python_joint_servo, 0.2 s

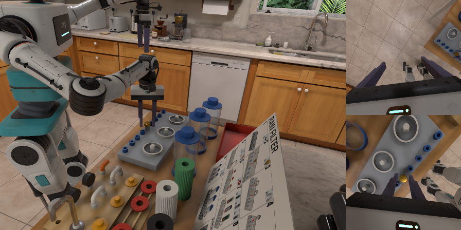R joints 64 34 -71 98 70 -96 150, 461 -151 60, 0 0 -100, -100 1 0, 39. L joints 118 48 -101 97 -71 98 -120, 460 252 295, 0 0 -100, 21 -98 0, 128. Torso joints 401. Base. Camera 422 -960 536, 16 87 -47, 99 -15 5
right.servo_j([1.119, 0.596, -1.246, 1.709, 1.215, -1.675, 2.619])
right.gripper.move(0.039)
left.servo_j([2.058, 0.846, -1.763, 1.690, -1.233, 1.704, -2.095])
left.gripper.move(0.128)
torso.move(0.401)
base.move(0.000, 0.000, 0.000)

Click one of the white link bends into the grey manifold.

right.servo_j([1.141, 0.598, -1.237, 1.720, 1.237, -1.698, 2.574])
